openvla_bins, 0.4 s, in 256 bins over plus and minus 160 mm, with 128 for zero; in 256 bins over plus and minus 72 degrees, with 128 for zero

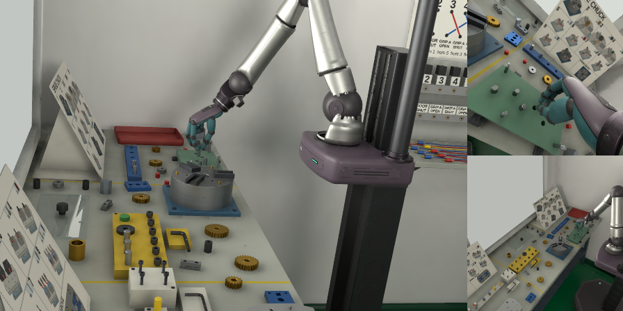R -106 -31 1935, -11 95 30, -96 -3 -26, 3, tips 16 39 123, 23 56 125, 6 57 125, -10 43 56, -22 42 51. Base. Camera 631, 11 -95 -30

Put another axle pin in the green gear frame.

128 129 128 128 128 128 0 128 129 128 128 128 128 128 128 128 128 128 128 128 128 128 128 128 128
